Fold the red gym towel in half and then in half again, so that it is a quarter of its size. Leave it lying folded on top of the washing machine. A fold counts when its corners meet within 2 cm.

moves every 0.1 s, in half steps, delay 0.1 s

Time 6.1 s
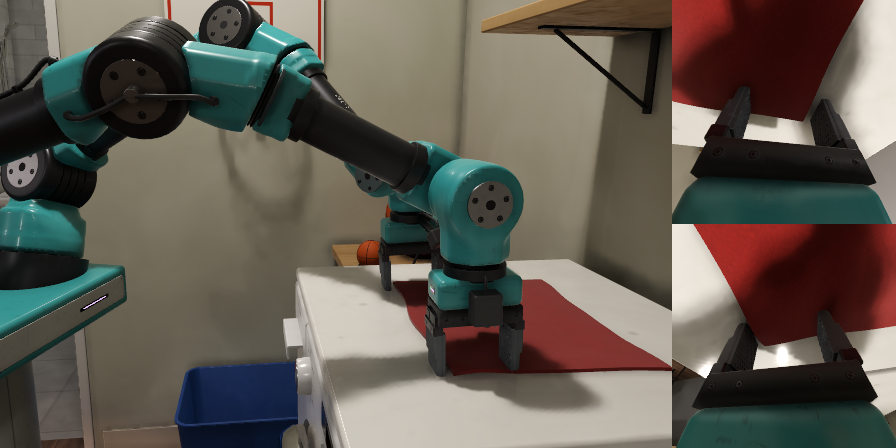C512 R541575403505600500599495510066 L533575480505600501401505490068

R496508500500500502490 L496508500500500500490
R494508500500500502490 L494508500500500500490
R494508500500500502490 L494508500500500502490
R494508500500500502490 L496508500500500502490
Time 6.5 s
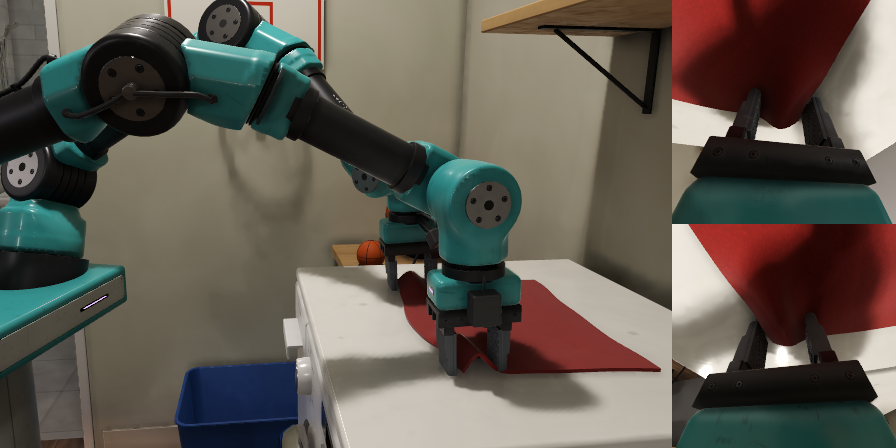C512 R541575403506600500599494510043 L532575480506600501401506490048

R496508500500500502490 L496508500500500502490
R496508500500500502490 L494508502500500502490
R494508500500500502490 L494508502500500504490
R494508500500502502490 L494508500500500504490
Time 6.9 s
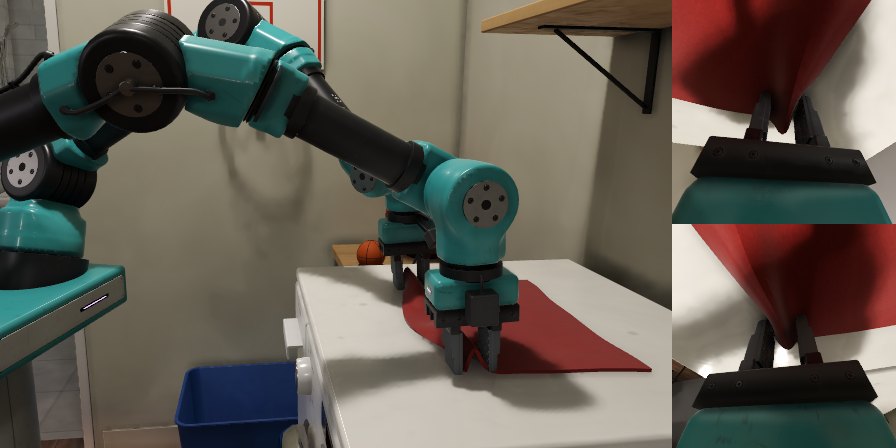C512 R540574403506600501599494510025 L532575480507600500401507490029

R496508500500502504490 L496508500502500502490
R496508500500500504492 L496508500502500502490
R496508500500498502493 L496508500500500502492
L496510500500500502495
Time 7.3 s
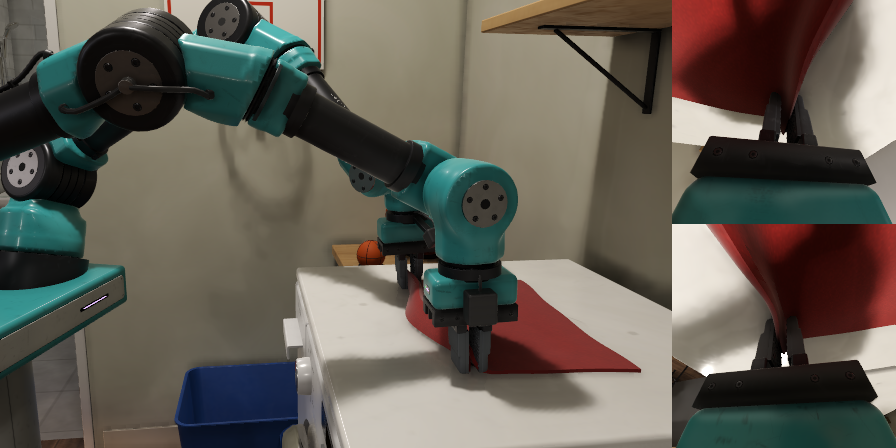C512 R540574403506600500599494510007 L531575480506600500401506490007

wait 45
R500508500 L498508500
R498506500 L498506500
R496498500 L496500500
R492490499 L490492499
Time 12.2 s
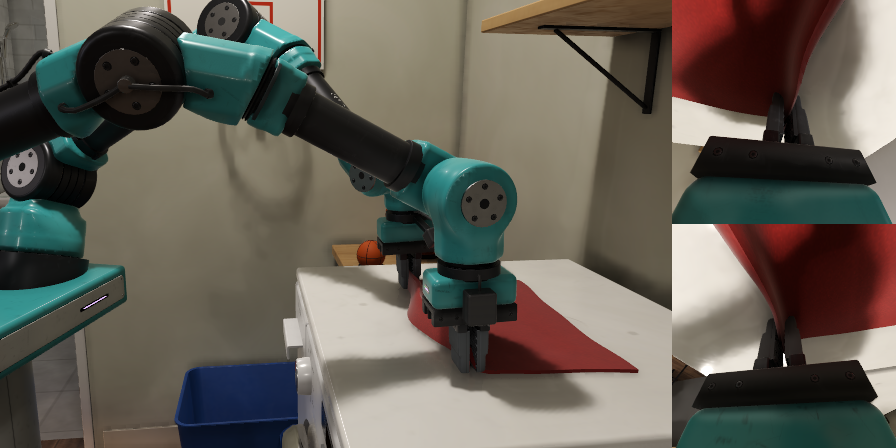C512 R539574403505600500599494510007 L531575480506600500401506490006

R484482497 L484484499
R480480497 L482478499
R486486499 L486484499
hold
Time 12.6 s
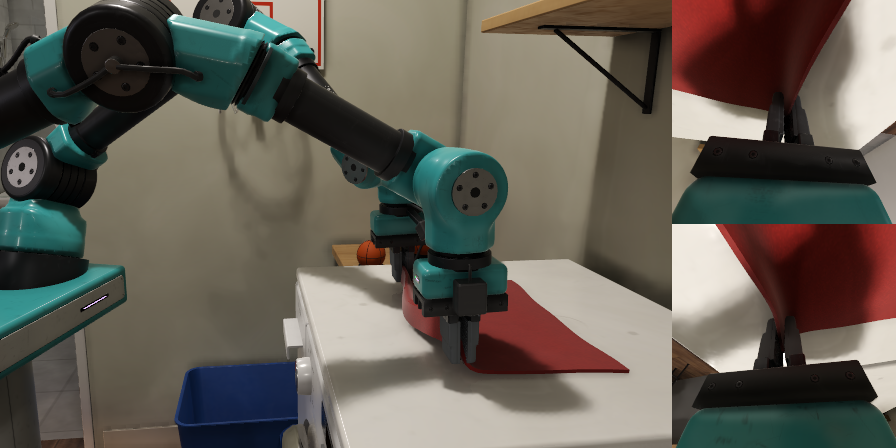C512 R536571403505600500599495510007 L528571479505600500401505490006

hold
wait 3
R476496496500500502500 L476496498500500502500
R450490495 L450490497
R428486491500502504500 L428488493500500504500
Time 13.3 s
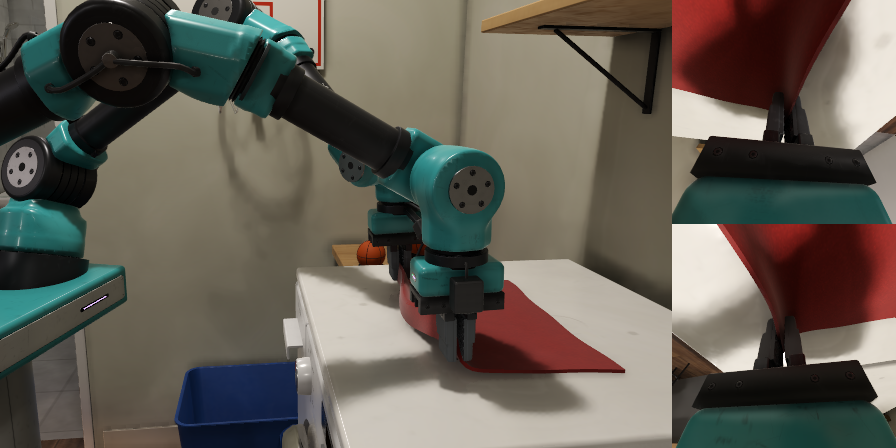C512 R534571403504600500599496510007 L526571479504600501401504490006

R414492492 L416492492500500506500
R418494490500500504500 L418494492
R430496493500500504500 L430496495500500504500
R446500494500500504500 L448500494
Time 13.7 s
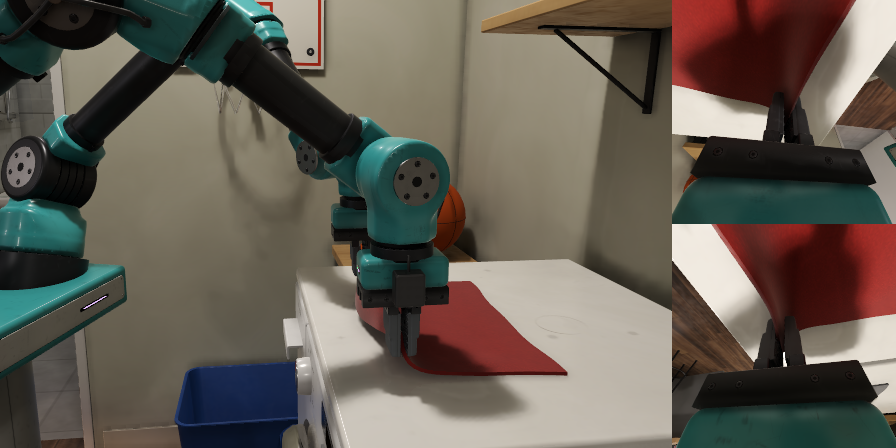C512 R518568401502600500599498510007 L509569478502600500401502490006

R462500495500500504500 L464500498
R482500497 L480500499500500502500
hold
R500500500 L500500500
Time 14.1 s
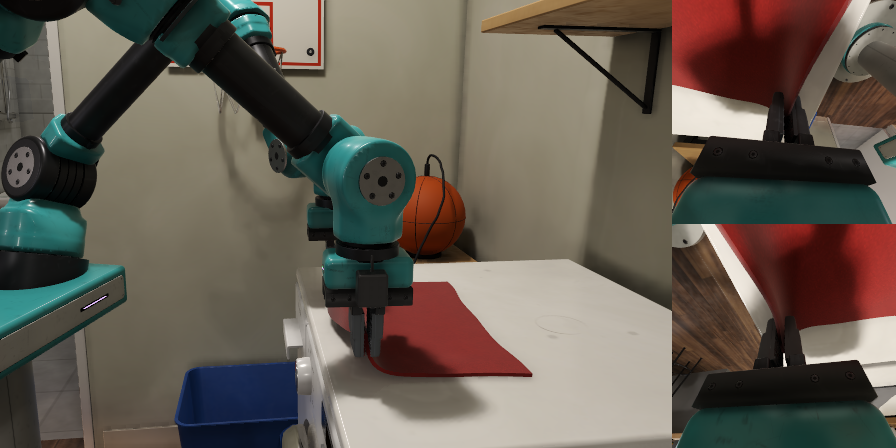C512 R509568400500600500600500510007 L501569477501600500401501490006

hold
R500500500
R502498498 L502498500
R508482499 L508482501
R518464501 L520464501
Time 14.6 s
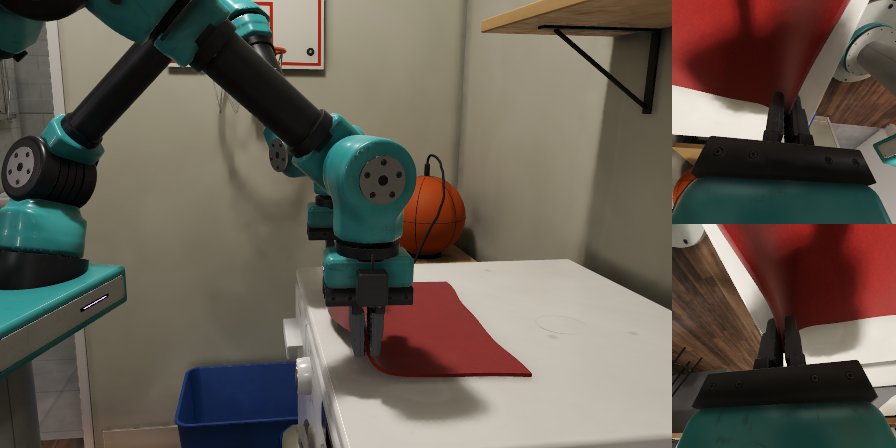C512 R509568400500600500600500510007 L501568477500600500401500490006

R538452503 L538452503
R556454502 L556454504
R568470503500498500500 L568470505
R576490503 L576490505
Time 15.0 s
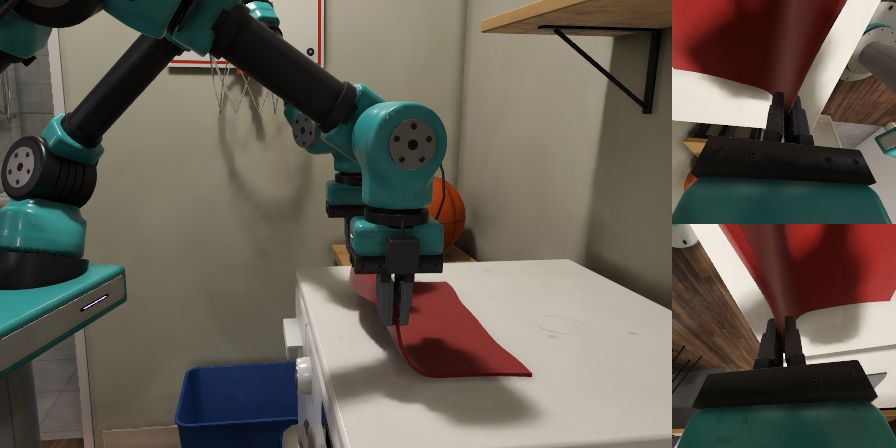C512 R519558401500600500600500510007 L511559477501600500401501490006

R576516503 L576516505
R568534503 L568534505
R552546500 L552544504
R536546500 L536544502
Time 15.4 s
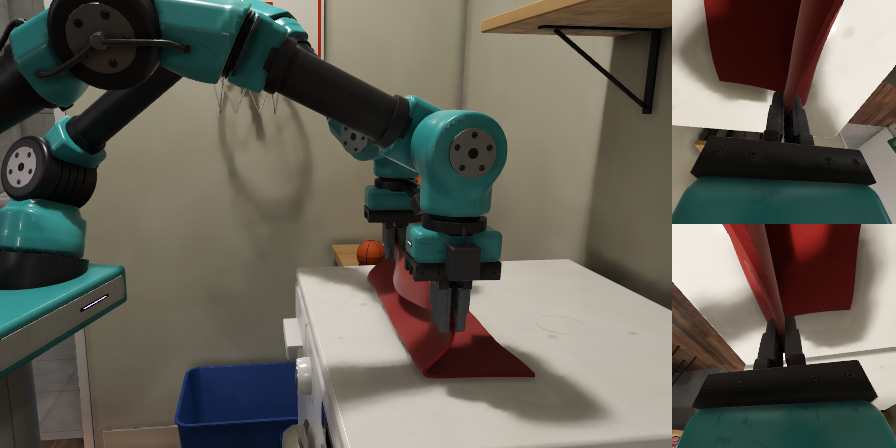C512 R535564401500600500599500510007 L527564479500600500401500490006

R522538500 L522538502500498500500
R512528499 L514530501
R506516498 L506516500
hold
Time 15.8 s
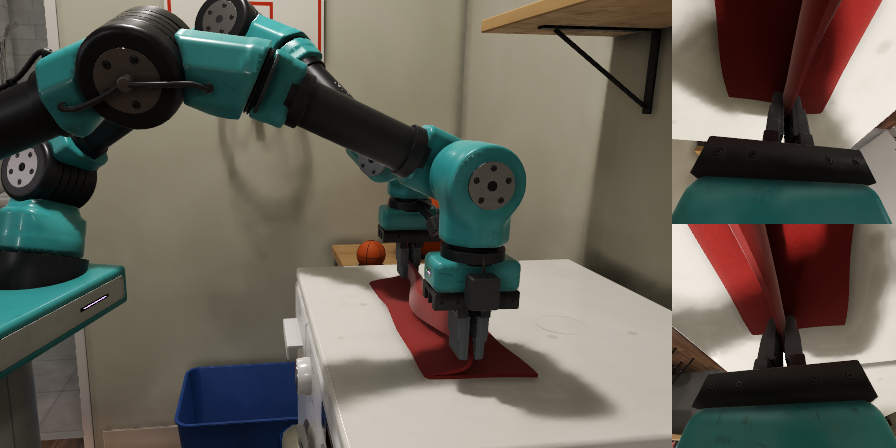C512 R538570401500600500599500510007 L531570479500600500401500489006

hold
hold
hold
R500500500500500500529 L500502500500500500530
hold
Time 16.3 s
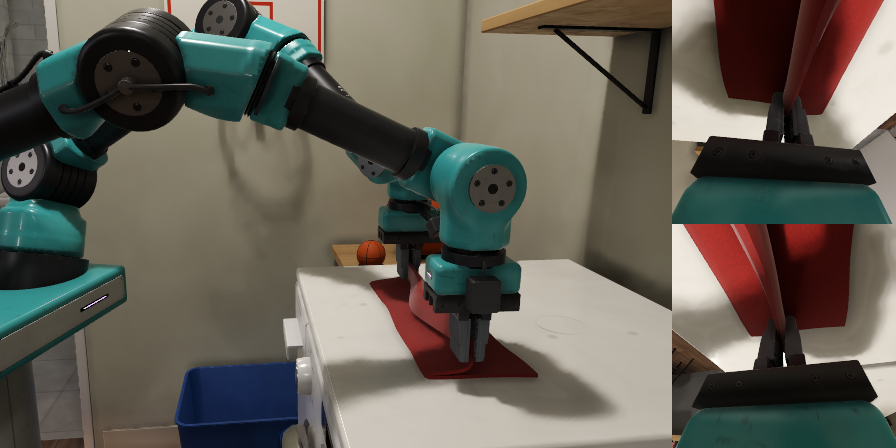C512 R538570401500600500599500510007 L531570479500600500401500489006

hold
hold
hold
hold
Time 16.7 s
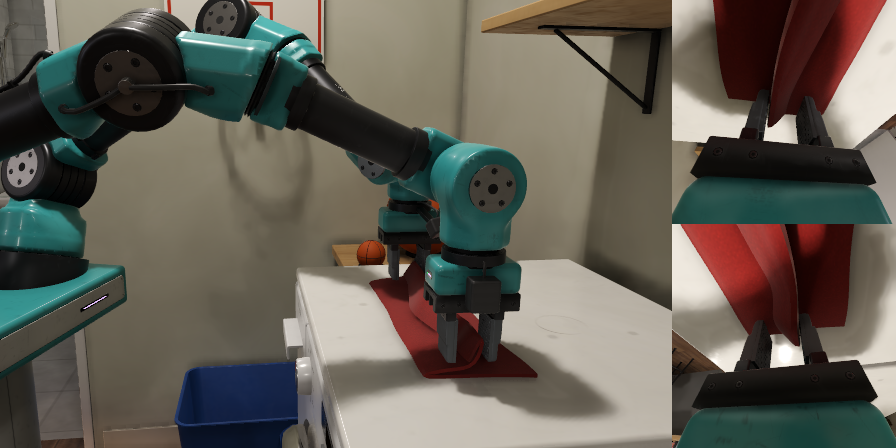C512 R538570401500600500599500510036 L531571479500600500401500489036

R504498500500500498516 L504498500500500498516
R510498501500500494500 L510498501500500494500
R514496501501500490529 L514496501501500490531
R514492503501500488500 L514492503501500486500
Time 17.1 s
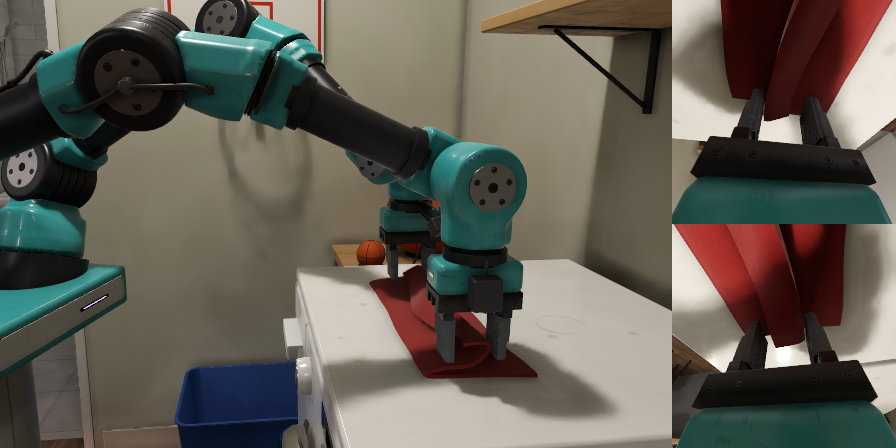C512 R540570401503600500599497510053 L532570479503600500401503489051

R512484503501500486527 L512484503501500486528
R510476501501500484500 L508474501503500486500
R506474500503506488505 L506468500501500488500
R502480500502516496500 L502468502
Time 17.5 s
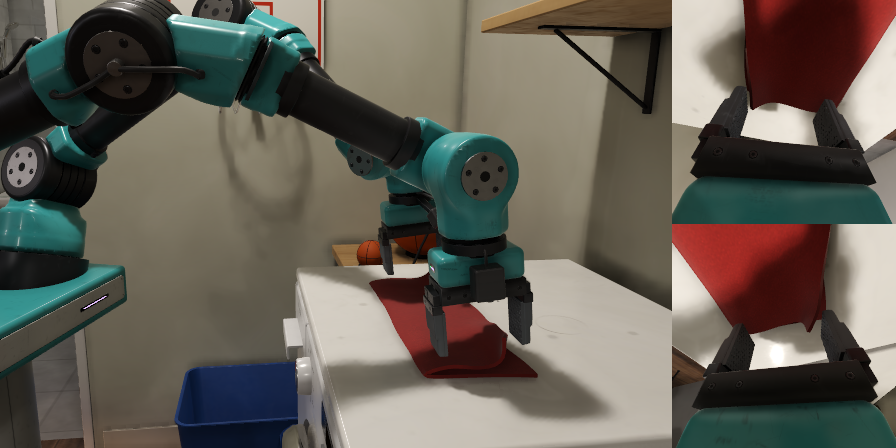C512 R542566402514599501599486510084 L534566479513599502401513489083

R500486500504530502500 L499464508500500502500
R500480500504544506500 L495452514500500504500
R498476500505550508500 L492448524500500506500
R498478502505552508500 L490450535500500506500
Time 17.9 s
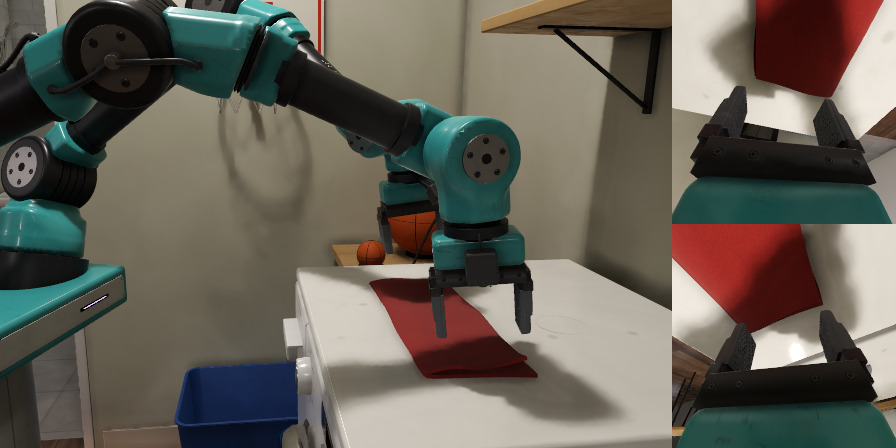C512 R542562402512599501598489483080 L534557481513599501401513489083

R498478500506554506500 L487460543500498506500
R498478502506554506500 L484466551500498506500
R498478500505554508500 L482474553500500506500
R498478502505554508500 L482480557500500504500
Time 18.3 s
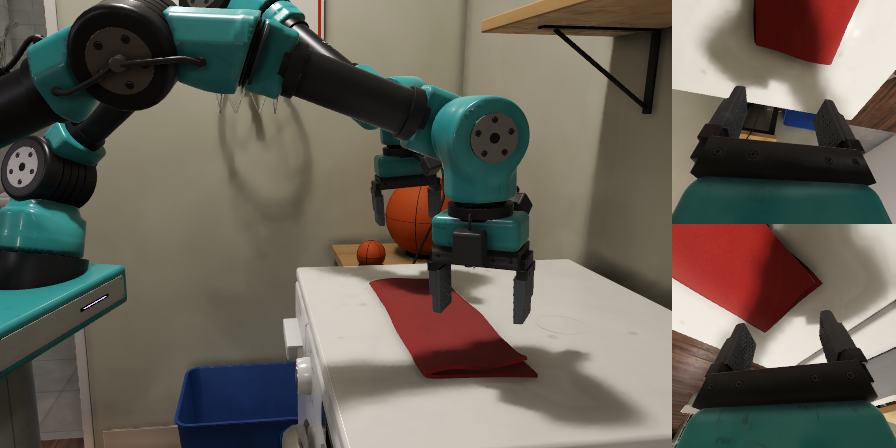C512 R542557402507600501584495445080 L531548491508600501401508488083

R498486504505554508500 L484486559500498506500
R496498506506552506500 L482490559
R496512504506552506500 L482492559500500506500
R496518502505554508500 L482494561500500506500
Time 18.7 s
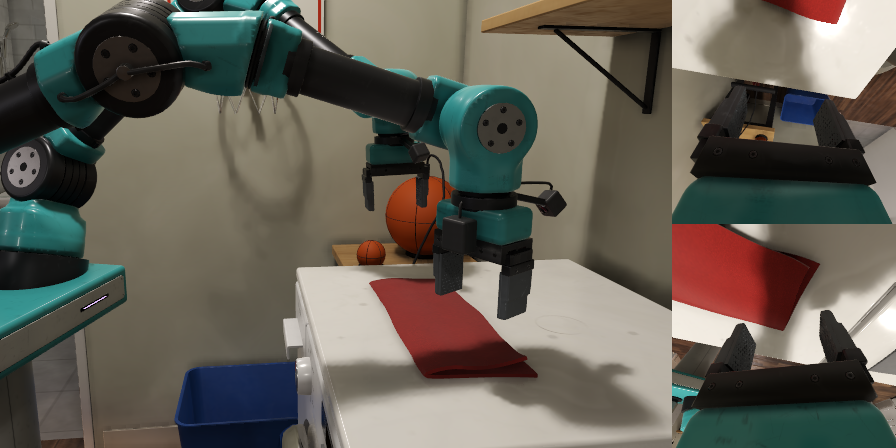C512 R541555403502600504551503414080 L526545505504600500401504488083

R498522502505550508500 L484498557500500506500
R498518502506542506500 L485500549
R498514502504534504500 L489500537500500504500
R500512502504526502500 L492500530
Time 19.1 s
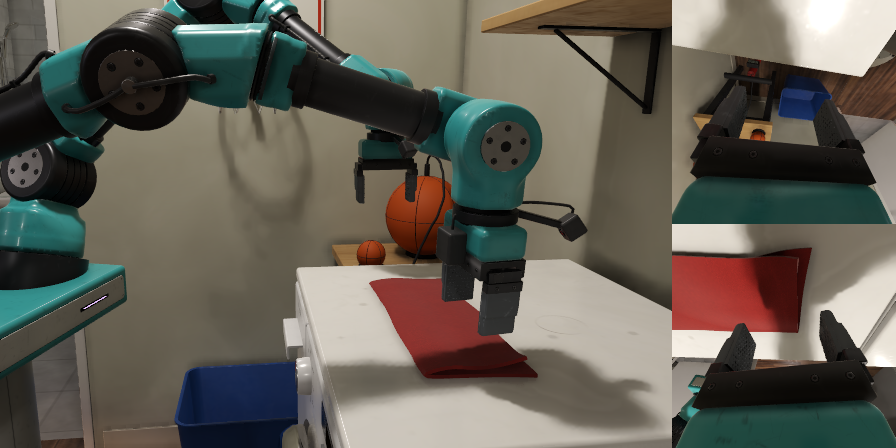C512 R540559403499600508520508402080 L523545516501600500401501488083

R500508502502516502500 L495500518
R500502500 L497500508
hold
hold
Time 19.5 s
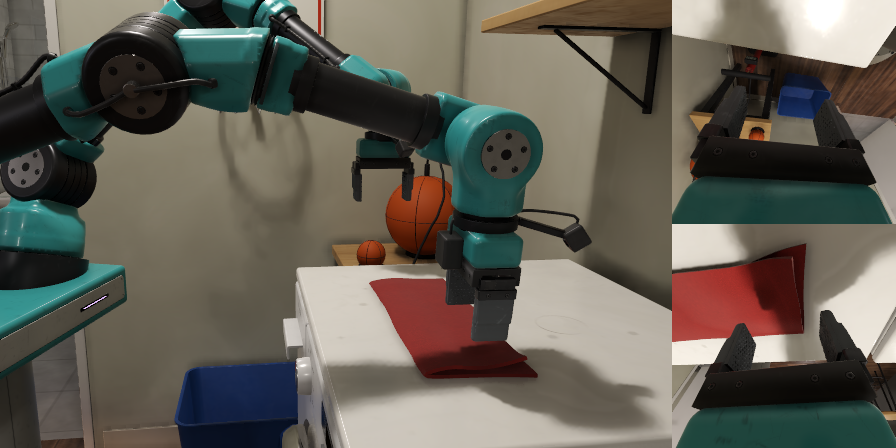C512 R540560403499600509512509401080 L522545519500600500401500488083

hold
R502526504
R503550508
R503560508
R502550504
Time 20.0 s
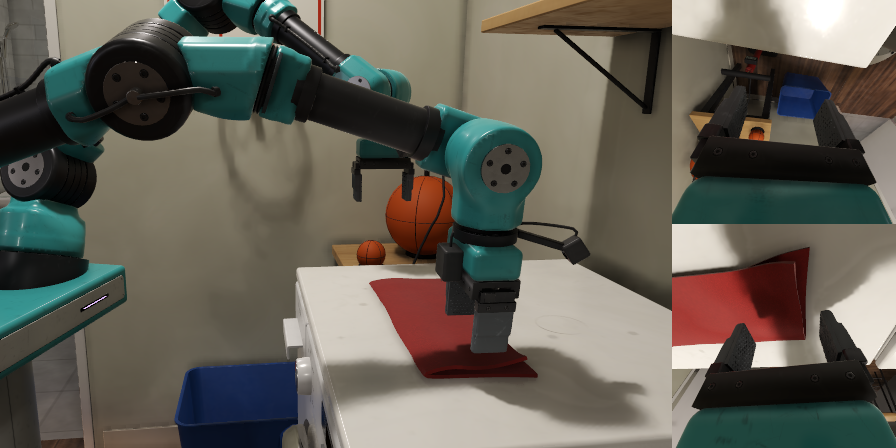C512 R541566404498600509513509401080 L522545519500600500401500488083

R502542500
R500530500
R500514500
R500508500
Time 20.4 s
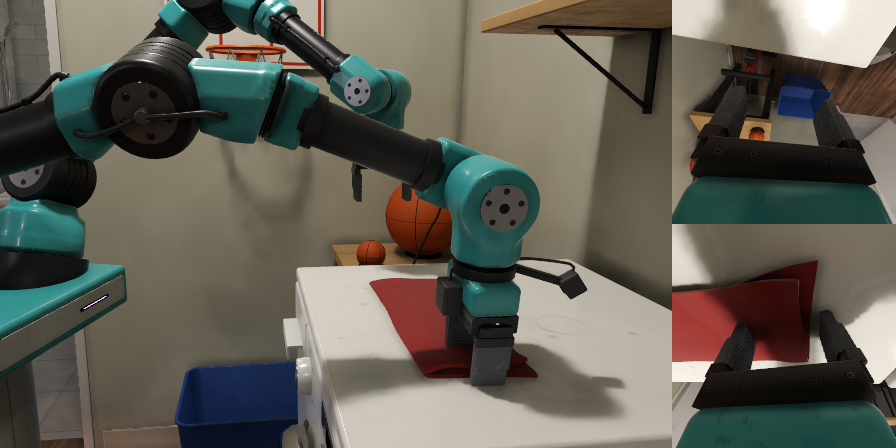C512 R541574405499600509513509401080 L522545519500600500401500488083

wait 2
R500508506500500500489
R497508510500500500479
R497506514
R497506512502500500490
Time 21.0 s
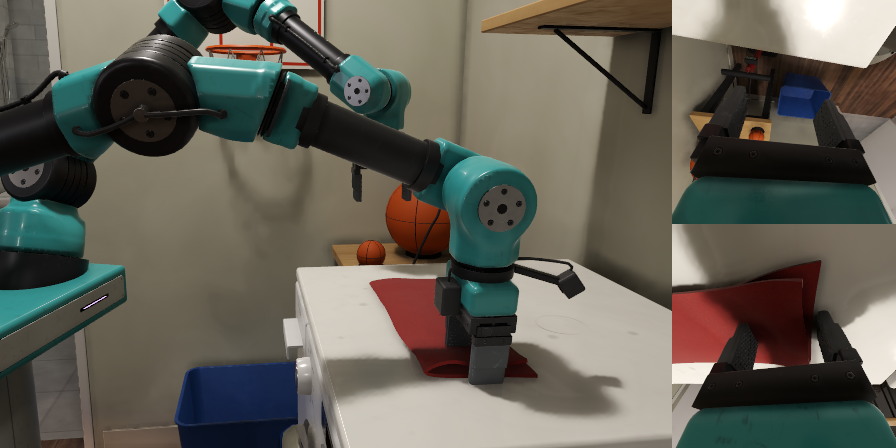C512 R541574406499600508513508401070 L522545519500600500401500488083

R497506512500500500490
R497506514500500502490 L500500500
R497506514500500502490
R497508512498500500490
